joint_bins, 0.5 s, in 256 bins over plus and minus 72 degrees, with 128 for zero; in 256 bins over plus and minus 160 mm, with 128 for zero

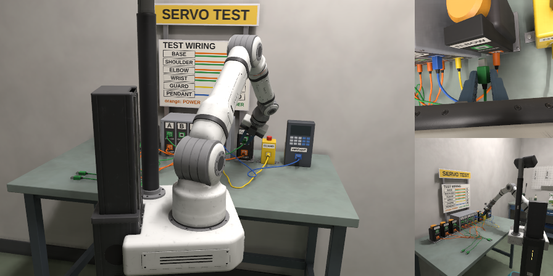R joints -58 43 89 50 41 -47, 317 625 123, -27 51 -82, 86 -25 -44, 20. Torso joints 535. Base. Camera -16 -860 557, 11 96 -27, 99 -10 2

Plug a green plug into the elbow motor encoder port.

127 131 121 125 130 132 0 128 128 128 128
